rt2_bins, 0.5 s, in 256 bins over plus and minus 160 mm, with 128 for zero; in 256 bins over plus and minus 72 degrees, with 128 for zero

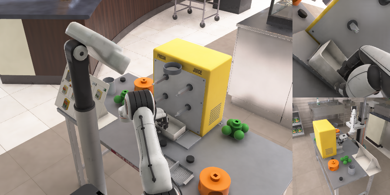R 599 475 48, 29 -25 -92, 95 -1 30, 0, tips 21 55 176, 34 72 178, 6 74 177, -14 61 79, -31 59 72. Base. Camera -381 -370 1135, 59 58 -56, 69 -72 -1

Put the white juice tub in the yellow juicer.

0 139 127 128 125 132 129 255 128 128 128 129 129 128 128 126 126 128 128 128 128 128 128 128 128 128
